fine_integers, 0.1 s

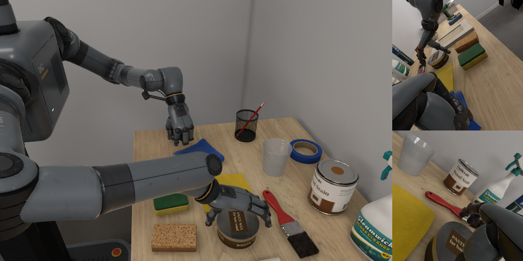R 575 -319 41, 15 -2 -99, 98 -8 15, 96, tips 17 -24 117, 30 118 116, 6 119 117, -19 119 114. L 463 -8 65, 0 0 -100, -26 97 0, 0, tips 34 -45 86, 23 -37 119, 6 -44 75, -13 -40 67. Camera 392 -789 642, 14 82 -55, 99 -16 0
57486,-31946,4117,22252,20413,1483,9600,1699,-2415,11651,3039,11776,11592,560,11907,11707,-1920,11871,11400,46300,-774,6472,4066,-31103,5,0,3428,-4513,8565,2263,-3674,11930,560,-4406,7500,-1307,-3992,6682

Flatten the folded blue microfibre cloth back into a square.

57128,-31690,6896,22307,20463,1404,9600,1692,-2558,11549,2995,11776,11595,560,11933,11677,-1891,11804,11391,46281,-763,6484,4068,-31108,6,0,2428,-4413,8265,2266,-4316,12246,560,-4404,7488,-1297,-3961,6703
